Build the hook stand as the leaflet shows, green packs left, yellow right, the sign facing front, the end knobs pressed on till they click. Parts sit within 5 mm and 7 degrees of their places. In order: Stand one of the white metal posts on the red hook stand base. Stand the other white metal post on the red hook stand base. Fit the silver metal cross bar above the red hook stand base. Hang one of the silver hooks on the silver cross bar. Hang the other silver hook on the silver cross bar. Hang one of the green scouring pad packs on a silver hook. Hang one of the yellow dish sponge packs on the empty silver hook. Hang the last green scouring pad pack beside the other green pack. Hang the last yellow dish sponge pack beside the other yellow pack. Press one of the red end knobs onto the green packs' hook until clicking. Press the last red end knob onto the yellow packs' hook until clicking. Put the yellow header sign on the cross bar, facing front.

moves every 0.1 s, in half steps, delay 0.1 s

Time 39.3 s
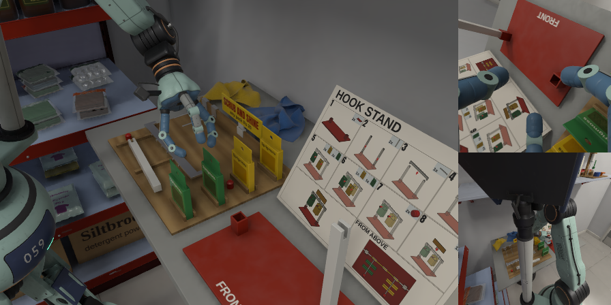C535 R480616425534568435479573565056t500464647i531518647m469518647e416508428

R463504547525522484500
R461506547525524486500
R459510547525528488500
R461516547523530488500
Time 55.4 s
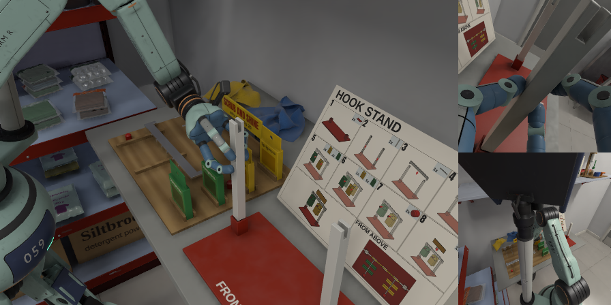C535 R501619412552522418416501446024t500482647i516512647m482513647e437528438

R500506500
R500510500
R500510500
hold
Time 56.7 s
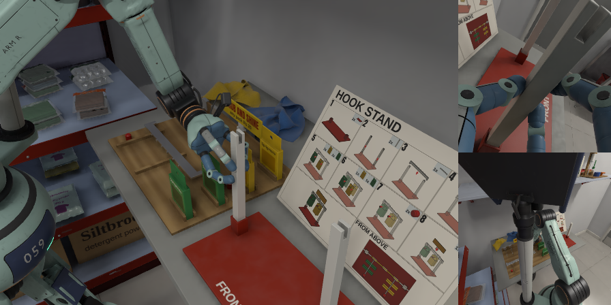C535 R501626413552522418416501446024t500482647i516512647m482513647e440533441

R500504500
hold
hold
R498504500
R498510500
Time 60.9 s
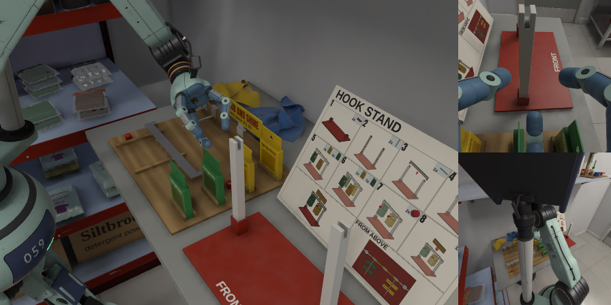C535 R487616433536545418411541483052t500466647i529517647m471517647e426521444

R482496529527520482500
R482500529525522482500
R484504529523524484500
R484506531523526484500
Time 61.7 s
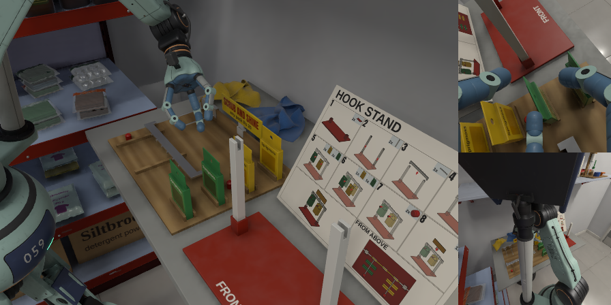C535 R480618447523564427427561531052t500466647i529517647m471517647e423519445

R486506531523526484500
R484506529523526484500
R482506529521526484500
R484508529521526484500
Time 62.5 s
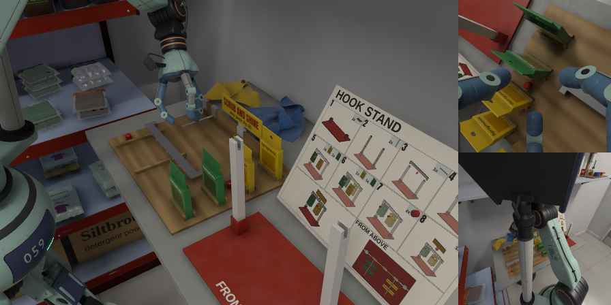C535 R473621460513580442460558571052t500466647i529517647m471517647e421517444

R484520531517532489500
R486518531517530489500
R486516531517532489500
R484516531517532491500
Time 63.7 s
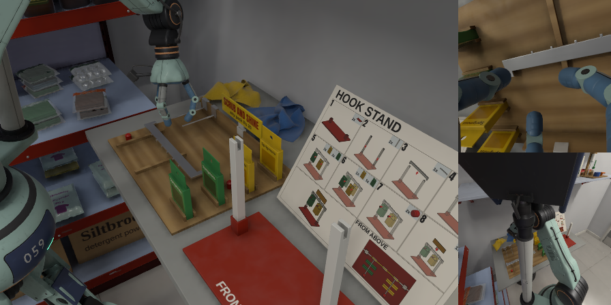C535 R462636481501596472537526589052t500466647i529517647m471517647e421518447

R491524519516534495500
R491524517516534497500
R491524517516534497500
R491524519516534495500
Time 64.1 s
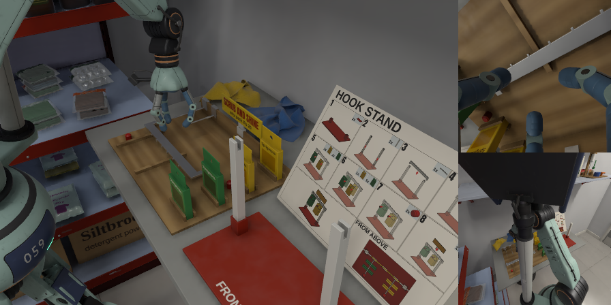C535 R460641485498598483559515579052t500466647i529517647m471517647e422519447

R489526519514534495500
R487526517514534497500
R487524515514532495500
R489520513514528495500
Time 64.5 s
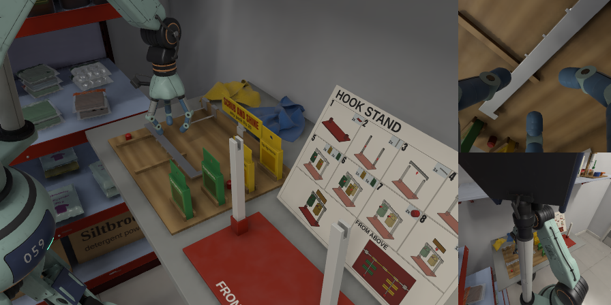C535 R457647489498600493578506562052t500466647i529517647m471517647e422520447

R491516513512522497500
R495512508508516499500
R498508506504510500500
R500502504502506500500
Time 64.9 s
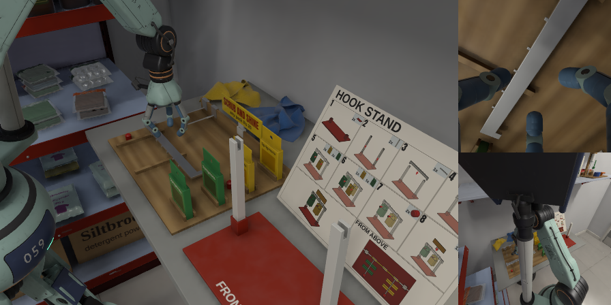C535 R456649491499600499585501553052t500466647i529517647m471517647e422520447

hold
R500500500
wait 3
R500506500
R500514500
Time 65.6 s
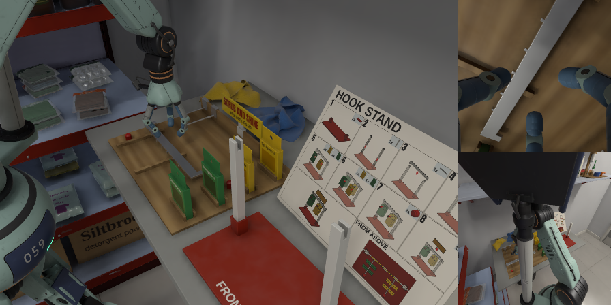C535 R456649492499600500586501551052t500466647i529517647m471517647e423520447

R500526500
R500536500
R502538500
R502536500
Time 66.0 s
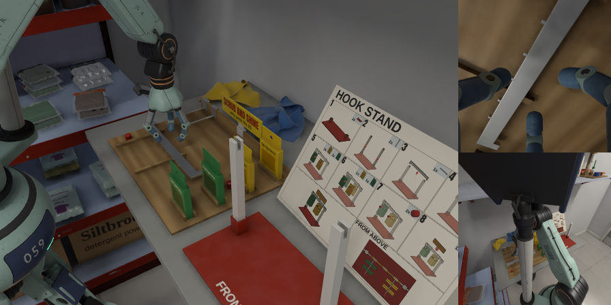C535 R456655492499600500586501551052t500466647i529517647m471517647e425523450

R500530500
R496524498
R496516498
R498510500
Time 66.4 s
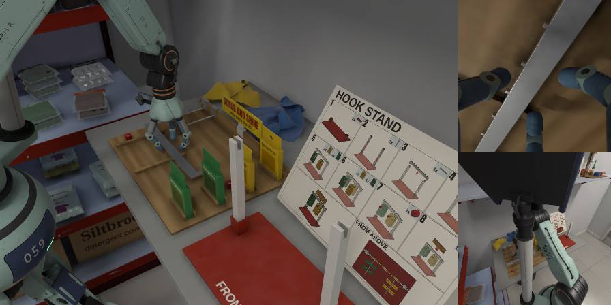C535 R456661491499600500586501551052t500466647i529517647m471517647e427527452

R500506502
hold
hold
R500500500
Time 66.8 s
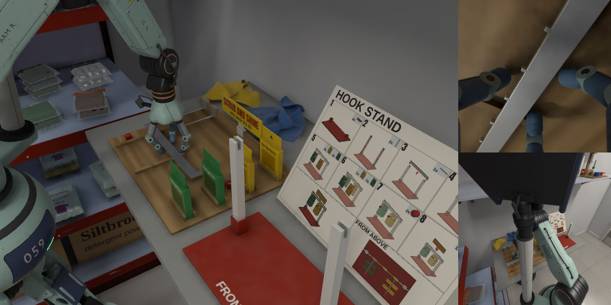C535 R456663492499600500586501551052t500466647i529517647m471517647e428528453

hold
hold
R498502498
R498502496
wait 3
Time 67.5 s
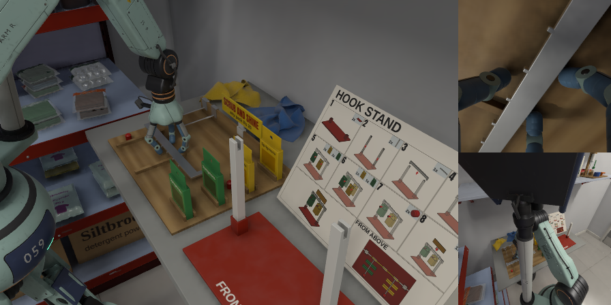C535 R456663491499600500586501551052t500466647i529517647m471517647e428528453

Rt500508501i494496500m506497500
hold
Rt500508500i494496500m506497500
Rt500509499i494497500m506496500
Ri495497500
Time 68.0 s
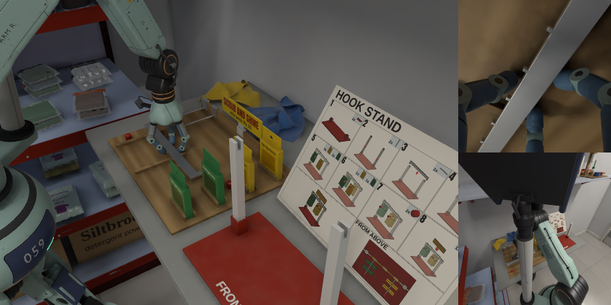C535 R456663491499600500586501551039t500474647i524514647m476514647e428528453

Rt500510498i494496499m506496499
Rt500511498i493494499m507494498
Rt500512497i493493498m507492497
Rt500514495i493491496m507490496
Rt500517493i495490496m507489496
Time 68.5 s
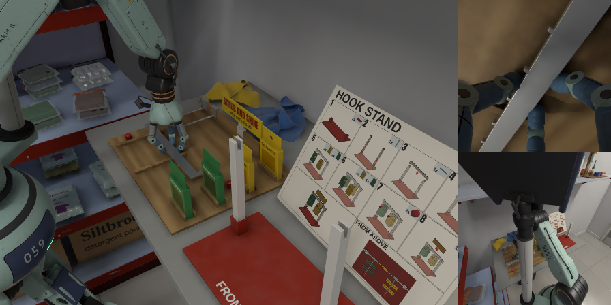C535 R456663491499600500586501551031t500477649i520514648m480514647e428528453

Rt500518491i496489496m506488495
hold
R500500500
R500496500t500504498i500497499
R500490500t500506498i500495499
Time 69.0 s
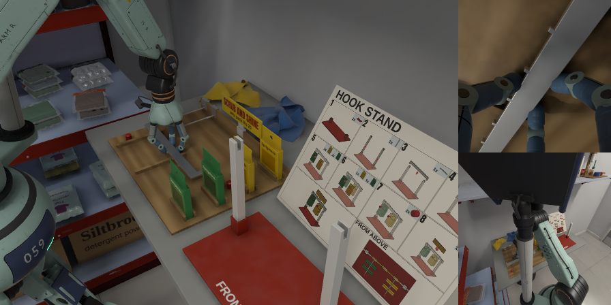C535 R456663491499600500586501551031t500478648i520514647m480513647e428528453

R500482500t500510496i499494498m505490496
R500476500t500516494i499492497m504493497
R498474500t500518493i498491497m503495498
R498474500t500518491i498491497m502495498
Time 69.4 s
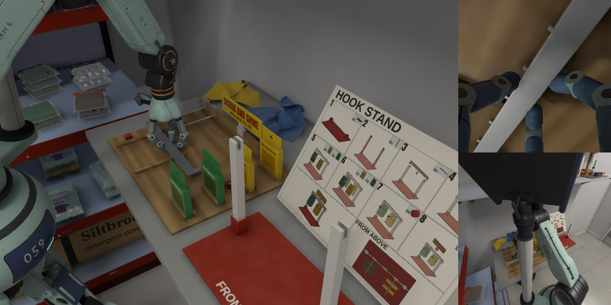C535 R456660491499600500586501551031t500476648i520512646m480511646e427526451

R500474502
R502474500
R502476500
R500482500
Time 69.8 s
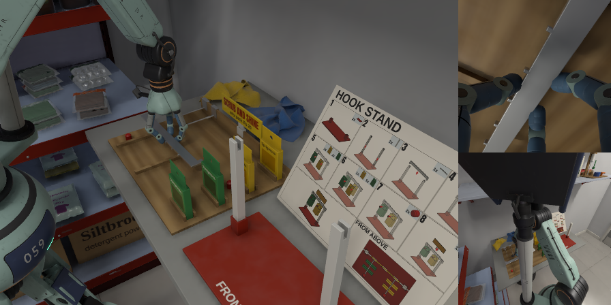C535 R456655491499600500586501551031t500478647i521513646m480515646e424523449

R498492500
hold
R500498500
hold
R500496498
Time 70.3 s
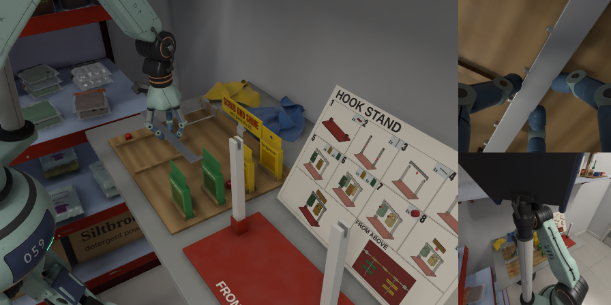C535 R455652491499600500586501551031t500478646i521513646m480515646e423521448

R500480496
R498458496
R494430494500502500500
R491412491500506502500
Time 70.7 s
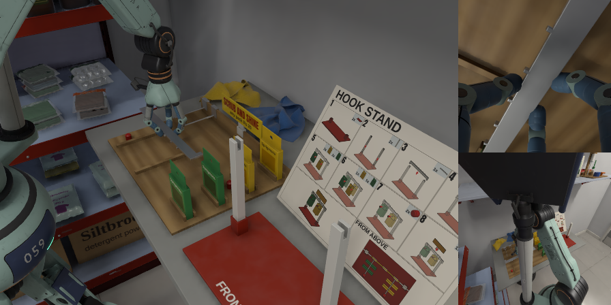C535 R455648491499600500586501551031t500478646i521513646m480515646e422519446

R495422484501514510500
R502440476501524516500
R508454469499530518500
R508460467499532520500
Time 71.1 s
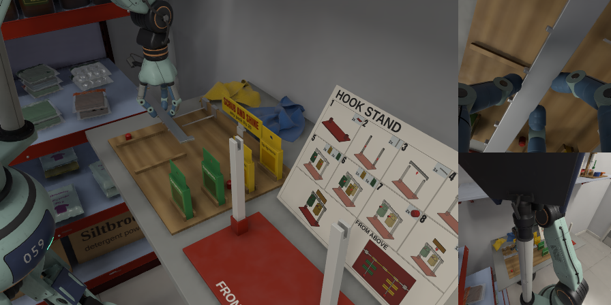C535 R454632487494600501591505542031t500478646i521513646m481515646e416511438

R506462468499530520500
R508462465501530520500
R508470467501530518500
R510474469501530518500
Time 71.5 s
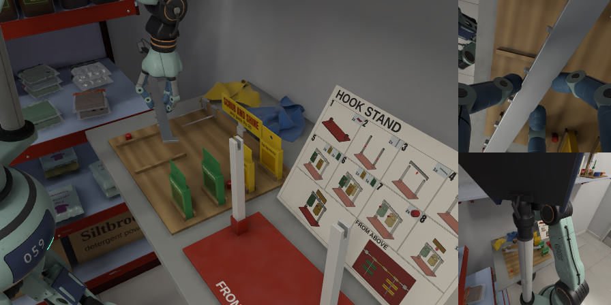C535 R455623480480598504596519520031t500478646i521513646m481515646e416509431

R508476473503532520500
R504478476505532518500
R504478476505530518500
R506478475505530518500
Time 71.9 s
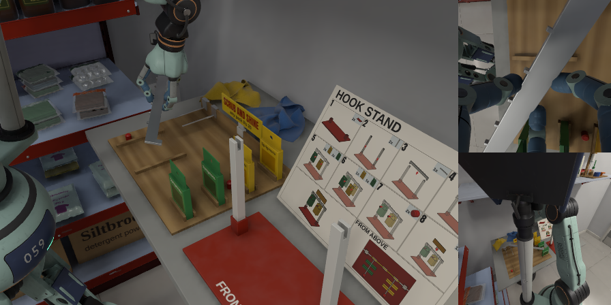C535 R457618474469594513595532498031t500479646i521513646m480515646e417508426

R504478476505530518500
R502478476505532518500
R504480476507530518500
R508482475507530518500
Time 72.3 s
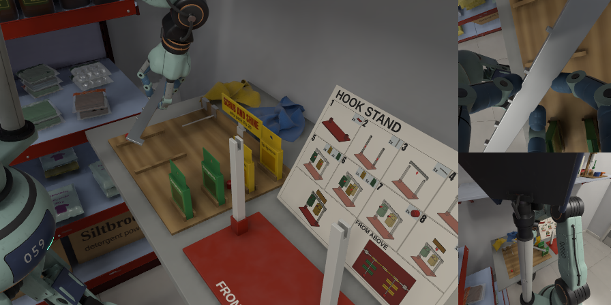C535 R457613469461589525587544478031t500479646i521513646m481515646e418508421

R510484473509532517500
R510484473511532515500
R510482473511530513500
R510482475511530513500
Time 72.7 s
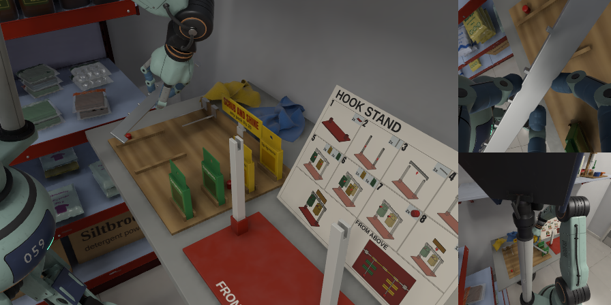C535 R459608464459580543572558461031t500479646i521513646m480515646e418507414

R508482475511530515500
R508484475511530515500
R512484475511530513500
R516482473513530511500
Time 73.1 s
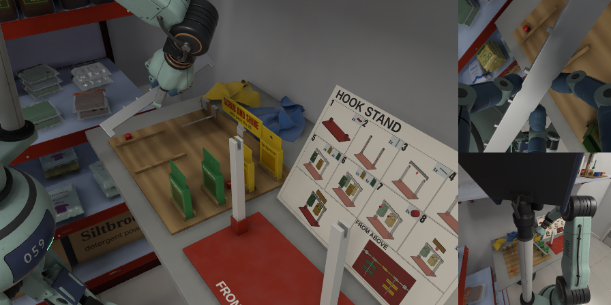C535 R461605459461573557557567453031t500479646i521513646m481515646e417506411

R518480471515532509500
R520482469515532509500
R520482469515532509500
R518482473515530509500
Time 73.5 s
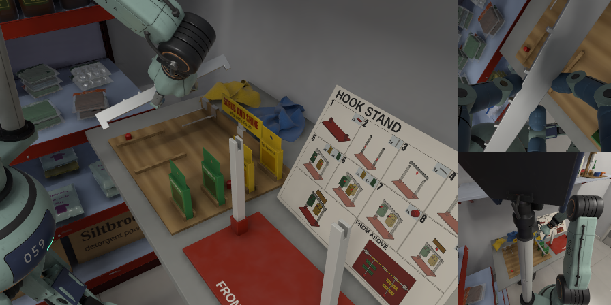C535 R465601454472564572540576448031t500479646i521513646m480515646e416506406

R518484473515530509500
R522484468515532509500
R523484462515532507500
R525482456516532503500
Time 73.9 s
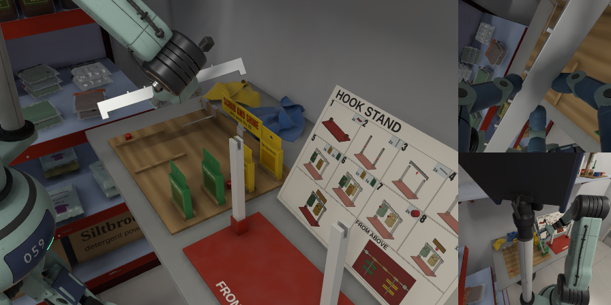C535 R470597448486554583522584450031t500479646i521513646m481515646e415505402

R527484454516532503500
R527484454516532503500
R529486454516532503500
R531488452516532503500
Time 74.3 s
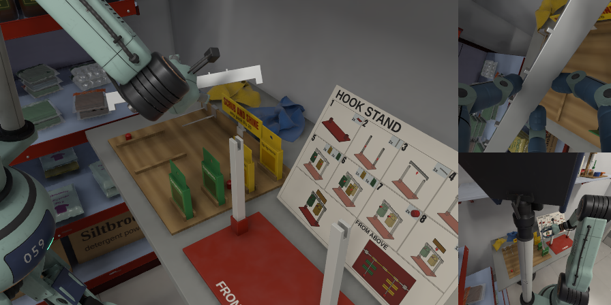C535 R476593438506543590508590457031t500479646i521514646m481515646e413505397

R532490448516532501500
R532490446516532499500
R534492439516534497500
R532494438514532497500
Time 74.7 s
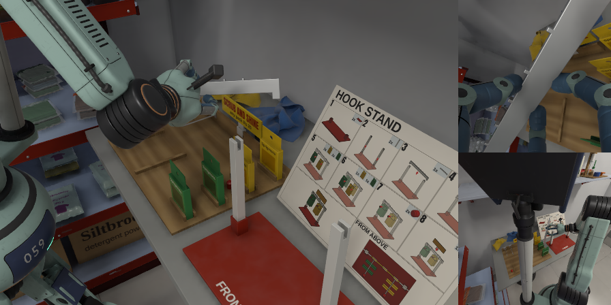C535 R485590425530530590498595469031t500479646i521514646m481515646e414506391

R532496438514532497500
R532496438516532495500
R532494438516532495500
R532496436514534495500
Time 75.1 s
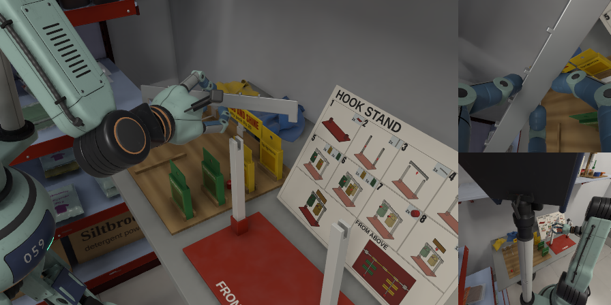C535 R493588411552519583494598481031t500479646i521514646m481515646e415508386

R531500432514534495500
R531504424514534493500
R534506419513534491500
R541508421511532491500
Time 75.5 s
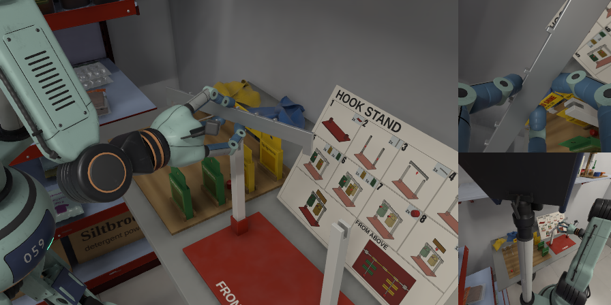C535 R500588395572509569495600492031t500479646i521514646m481515646e418511381

R553518432509530491500
R561528454508526493500
R559534478506516496500
R548530499
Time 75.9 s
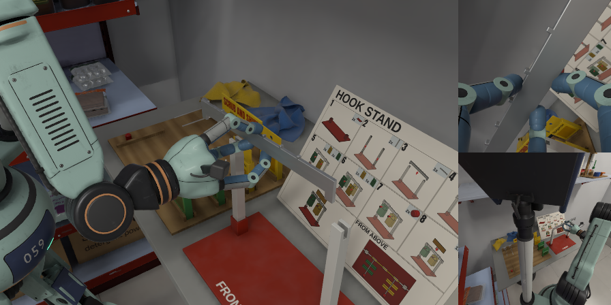C535 R512593382584500554500600500031t500479646i521514646m481515646e426519375

R528524506
R514520505
R506516502
R504508500
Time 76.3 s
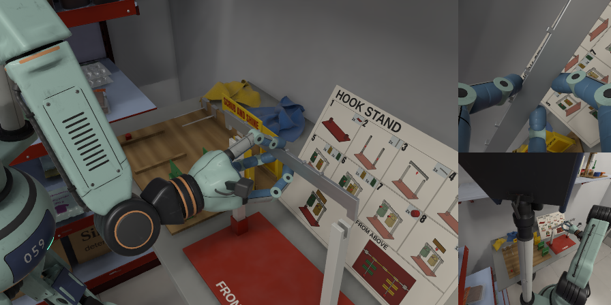C535 R518597382585499553501600500031t500479646i521514646m481515646e430522374

hold
hold
hold
R500504500500502502500
R500508500502502504500
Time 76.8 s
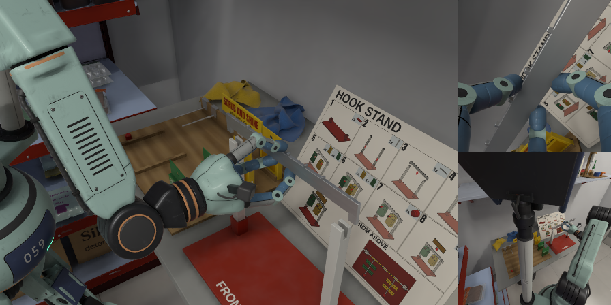C535 R518598382585499553500600500031t500479646i521514646m481515646e430523374

R500508500
R500508498502500502500
R500508498502500504500
R500508500
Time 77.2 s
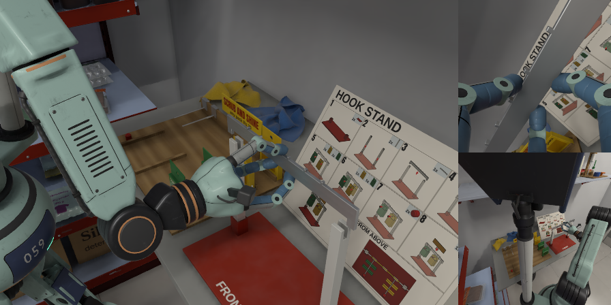C535 R518600382585500553498600502031t500479646i521514646m481515646e431524374

hold
hold
hold
R502502500500498500500
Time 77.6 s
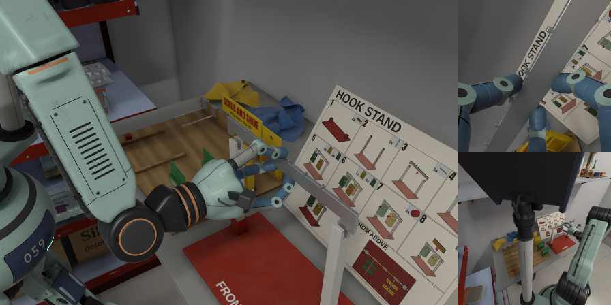C535 R518601382585501553497600502031t500479646i521514646m481515646e431524374

R502504502502498502500
R502508502
R500512502500500500500
R500514500
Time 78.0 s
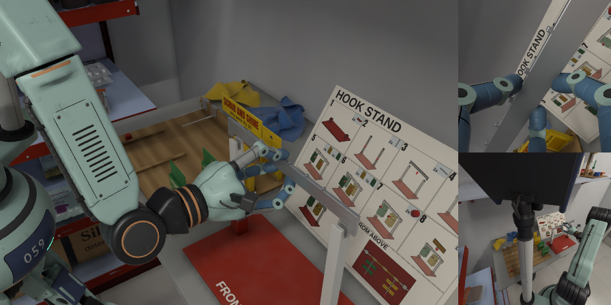C535 R519603383585501553496600503031t500479646i521514646m481515646e432525373

R498512500
R498508500
hold
hold
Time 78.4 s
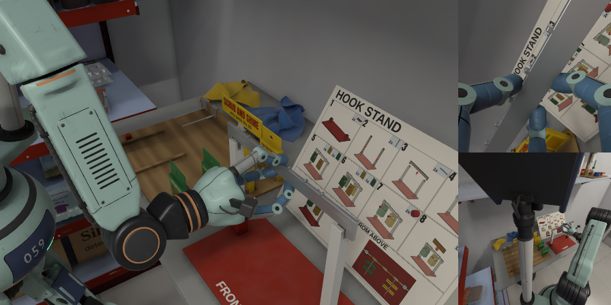C535 R519605383585501553497600503031t500479646i521514646m481515646e433527373

hold
R500502500
R502504498
R502504498
R500506500
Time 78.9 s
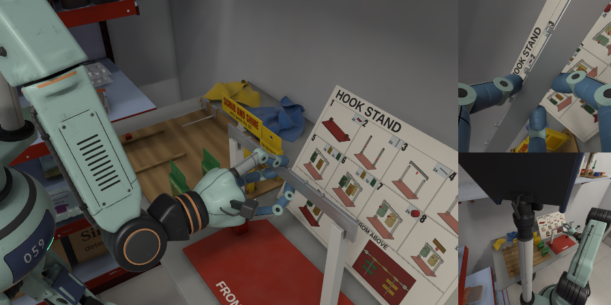C535 R519606382585501553497600503031t500479646i521514646m481515646e434527372

R498508500
R498508500
R500504500
hold
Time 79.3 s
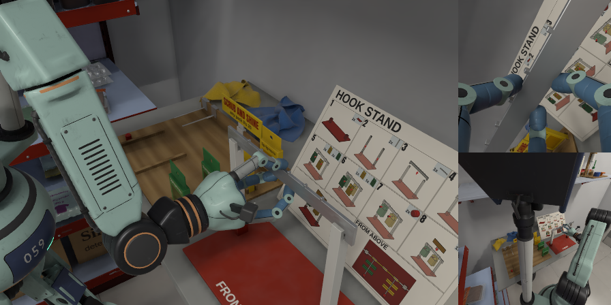C535 R519607382585501553497600503031t500479646i521514646m481515646e434528372

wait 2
R500504502
R500510502
R500512502
R500510500
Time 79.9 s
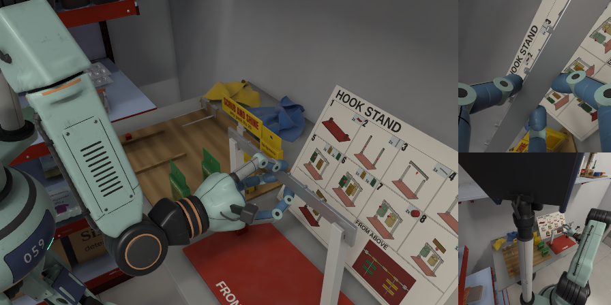C535 R519609383585501553496600503031t500479646i521514646m481515646e435530371

R500508500
R500506500
R500506500
hold
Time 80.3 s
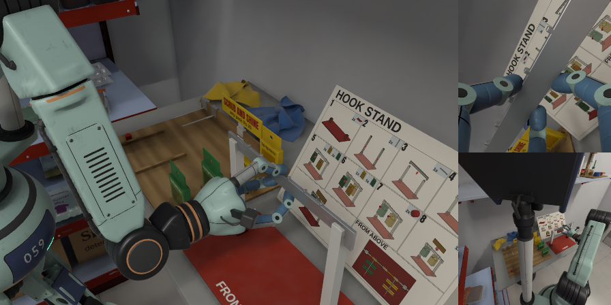C535 R519610383585501553497600503031t500479646i521514646m481515646e436531371

hold
R500500500
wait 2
Rt500501500i499499500m501496499
Rt500501500i499500500m501500500
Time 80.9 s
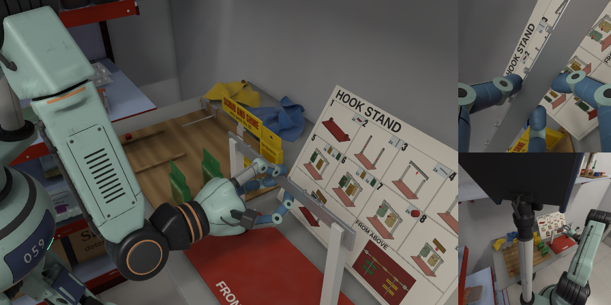C535 R519610383585501553497600503031t500478646i521513646m481515646e436531371

Rt500498500i502501500m498501500
Rt500497499i504502500m496502500
Rt500489499i510504500m489504500
Rt500488500i510504500m488503500
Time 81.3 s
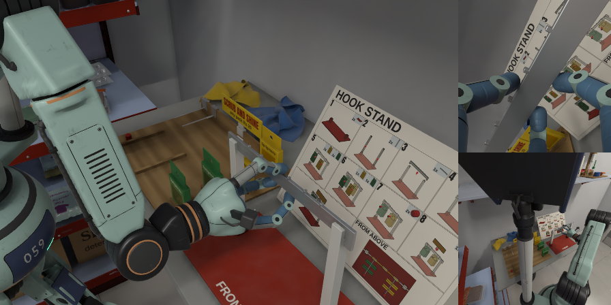C535 R519610383585501553497600503038t500475646i523515646m478517646e436531371

Rt500492500i505502500m493501500
Rt500498500m498499500
Ri500499500
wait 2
R481502491
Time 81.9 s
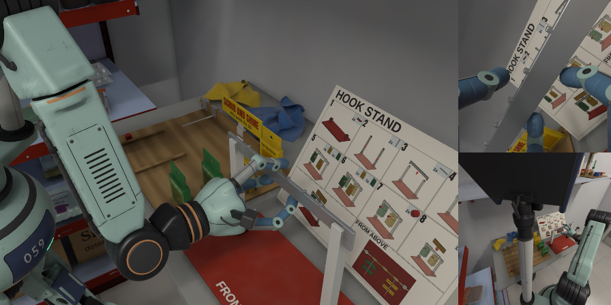C535 R519610383585501553497600503054t500465646i531518646m470518646e436531371

R459502483500498500500
R435496483498492500500
R423488491494482500500
R429482511492472499500
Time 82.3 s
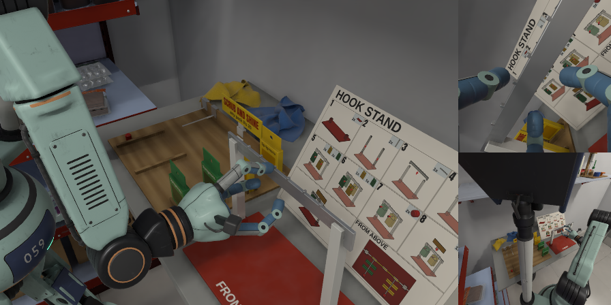C535 R510610380583502555496600502054t500465646i531517646m470518646e433529368

R440478532490466499500
R445476542490462499500
R447476542490462499500
R449478542488462499500
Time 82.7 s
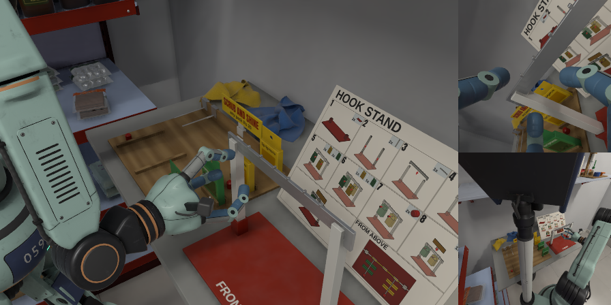C535 R496606386569506572497600495054t500465646i531517646m470518646e427524367

R453480545488462501500
R460486555488462499500
R468494562488462497500
R475500568488462495500
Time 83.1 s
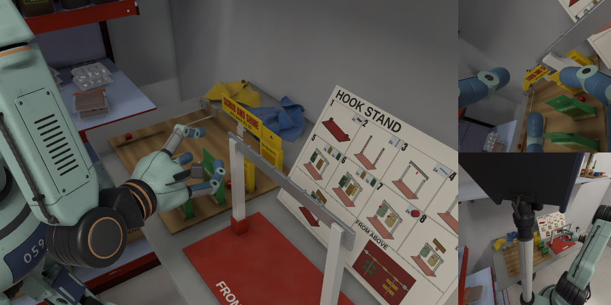C535 R485602396548512587501599486054t500465646i531517646m470518646e424519371

R479502570486464495500
R481500570486464497500
R481498570486464497500
R483498569486464495500
